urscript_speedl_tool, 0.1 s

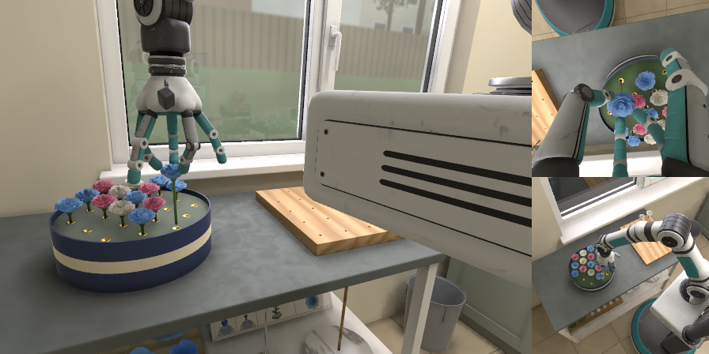R -161 135 538, 1 100 1, -77 0 64, 39, tips 0 -27 146, 89 -29 145, 17 23 146, -15 21 146, -89 -29 145. Base. Camera 347, 1 28 96, 100 -3 0

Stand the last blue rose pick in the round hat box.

speedl(in_tool([-0.001, 0.001, 0.021, -0.03, -0.08, 0.01]), a=5)
rq_move(217)
set_thumb([0.000, 0.000, 0.000])
set_index([0.000, 0.000, 0.000])
set_middle([0.000, 0.000, 0.000])
set_ring([0.000, 0.000, 0.000])
set_little([0.000, 0.000, 0.000])
set_base([0.000, 0.000, 0.00])
